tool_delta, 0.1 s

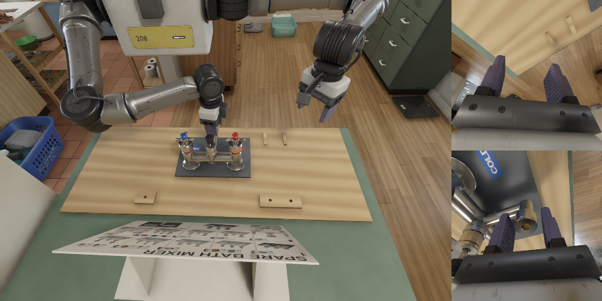R -65 533 530, 0 100 0, 24 0 97, 42. L 215 402 451, 0 100 0, -61 0 79, 60. Base. Camera 1485, -4 78 62, 100 5 0

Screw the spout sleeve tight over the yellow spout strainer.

R500500500500500489500 L500500500 B500500500
